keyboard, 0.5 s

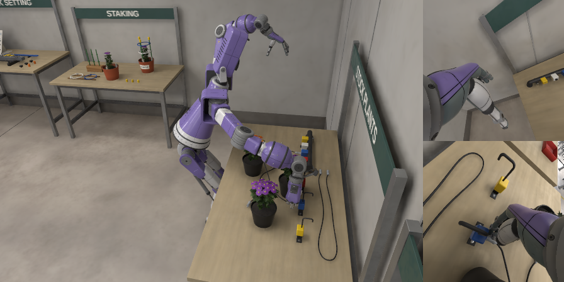R 349 1173 1221, 10 91 39, -35 40 -85, 0, tips 13 50 120, 24 54 125, 7 58 126, -10 40 64. L 372 704 2050, 0 100 0, -100 0 4, 96, tips 15 12 123, 21 -106 124, 4 -106 125, -13 -107 122. Base. Camera 1231, -3 54 84, 100 5 0

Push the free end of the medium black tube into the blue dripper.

R> a2 r1 z26 thumb 1 -24 -1 index 1 10 0 middle -1 12 0
